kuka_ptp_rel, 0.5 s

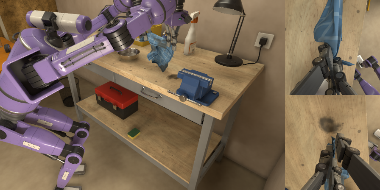R joints 149 37 -73 44 -78 110 113, 721 13 1079, 1 6 -100, -94 -35 -3, 1. L joints 133 80 -53 101 110 -100 35, 597 149 1078, 21 -25 -95, -41 -90 15, 0. Torso joints 234. Camera 517 -917 1397, 5 83 -55, 100 -6 0

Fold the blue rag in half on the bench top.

R: PTP_REL {A1 -2.31, A2 -3.54, A3 -0.28, A4 -2.69, A5 -2.24, A6 -7.27, A7 -0.94}
R: GRIP(5.1)
L: PTP_REL {A1 -3.94, A2 2.20, A3 -2.23, A4 -4.30, A5 -1.22, A6 2.22, A7 -8.17}
